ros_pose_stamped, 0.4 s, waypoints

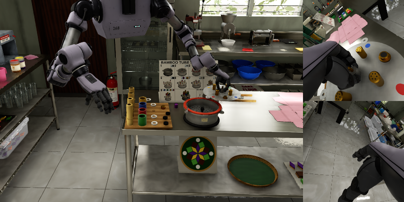R 480 -310 333, 0 0 -100, 82 57 0, 96, tips 15 -12 123, 26 105 124, 5 106 125, -16 106 122, -40 102 103. L 290 539 165, 2 0 -100, -47 -88 -2, 16, tips 15 -32 123, 22 -63 125, 5 -63 124, -12 -43 56, -28 -39 51. Base. Camera 1425 -582 806, -79 43 -43, 48 88 0
right_pose: {position: {x: 0.4804, y: -0.3104, z: 0.3327}, orientation: {x: -0.463, y: -0.886, z: 0.000, w: 0.000}}
right_gripper: {position: 0.0960}
right_thumb: {thumb_x: 0.0150, thumb_y: -0.0120, thumb_z: 0.1231}
right_index: {index_x: 0.0259, index_y: 0.1055, index_z: 0.1244}
right_middle: {middle_x: 0.0050, middle_y: 0.1062, middle_z: 0.1253}
right_ring: {ring_x: -0.0161, ring_y: 0.1062, ring_z: 0.1217}
right_little: {little_x: -0.0397, little_y: 0.1020, little_z: 0.1032}
left_pose: {position: {x: 0.2901, y: 0.5385, z: 0.1655}, orientation: {x: -0.970, y: 0.242, z: -0.012, w: 0.005}}
left_gripper: {position: 0.0155}
left_thumb: {thumb_x: 0.0151, thumb_y: -0.0322, thumb_z: 0.1234}
left_index: {index_x: 0.0219, index_y: -0.0626, index_z: 0.1246}
left_middle: {middle_x: 0.0050, middle_y: -0.0627, middle_z: 0.1244}
left_ring: {ring_x: -0.0117, ring_y: -0.0425, ring_z: 0.0559}
left_little: {little_x: -0.0275, little_y: -0.0392, little_z: 0.0510}
base: {forward: 0.0000, left: 0.0000, turn_left: 0.000}

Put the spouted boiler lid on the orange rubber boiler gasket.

right_pose: {position: {x: 0.4805, y: -0.3099, z: 0.3329}, orientation: {x: -0.463, y: -0.886, z: -0.001, w: 0.001}}
right_thumb: {thumb_x: 0.0150, thumb_y: -0.0119, thumb_z: 0.1231}
right_index: {index_x: 0.0259, index_y: 0.1054, index_z: 0.1244}
right_ring: {ring_x: -0.0161, ring_y: 0.1062, ring_z: 0.1218}
left_pose: {position: {x: 0.3003, y: 0.4025, z: 0.1713}, orientation: {x: -0.967, y: 0.253, z: -0.021, w: 0.006}}
left_gripper: {position: 0.0007}
left_thumb: {thumb_x: 0.0181, thumb_y: -0.0573, thumb_z: 0.1129}
left_index: {index_x: 0.0209, index_y: -0.0498, index_z: 0.1199}
left_middle: {middle_x: 0.0050, middle_y: -0.0505, middle_z: 0.1186}
left_ring: {ring_x: -0.0116, ring_y: -0.0426, ring_z: 0.0558}
left_little: {little_x: -0.0273, little_y: -0.0393, little_z: 0.0510}
base: {forward: 0.0002, left: 0.0000, turn_left: 0.000}
